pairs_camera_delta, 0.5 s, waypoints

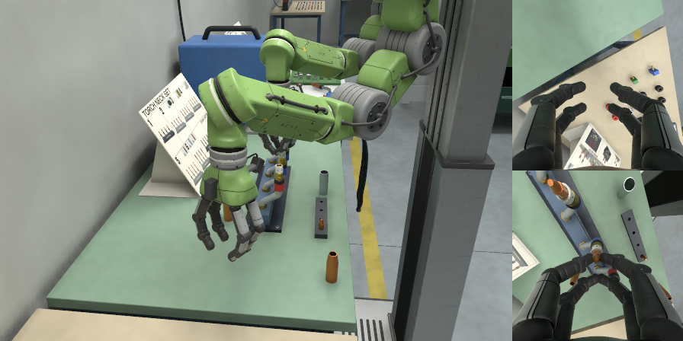R 58 -60 1149, 2 89 45, 83 23 -50, 5, tips 18 -11 146, 18 10 146, -18 5 146, -18 -4 146. L -48 126 755, -2 92 40, 79 26 -55, 34, tips 18 25 147, 18 -25 146, -18 -25 146, -18 25 146. Base. Camera 652, -3 -89 -45

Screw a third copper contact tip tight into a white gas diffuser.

R: position x=-2 y=-3 z=+7 rotation rx=+0.9 ry=+23.0 rz=+11.1 grip=-4 thumb thumb_x=+1 thumb_y=+20 thumb_z=-11 index index_x=+0 index_y=-29 index_z=-17 middle middle_x=+0 middle_y=-30 middle_z=-19 ring ring_x=+0 ring_y=+30 ring_z=-20 | L: position x=+1 y=-1 z=+0 rotation rx=-0.1 ry=+0.1 rz=+0.1 thumb thumb_x=+0 thumb_y=+0 thumb_z=+0 index index_x=+0 index_y=+0 index_z=+0 middle middle_x=+0 middle_y=+1 middle_z=+0 ring ring_x=+0 ring_y=-1 ring_z=+0 | base forward=+0 left=+0 turn_left=+0.0
